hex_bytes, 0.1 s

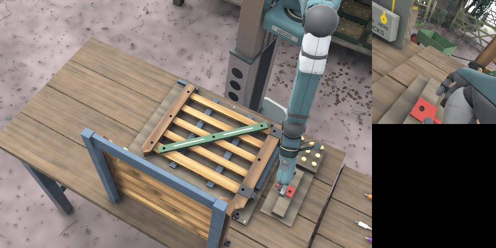R 360 1337 565, 24 96 -14, -50 0 -87, 30, tips 16 16 107, 16 78 107, 6 43 74. Base. Camera 1397, 0 85 53, 100 0 0

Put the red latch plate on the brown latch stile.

7DF7FF86E80481981FAFB800800800800800800800800800800800800
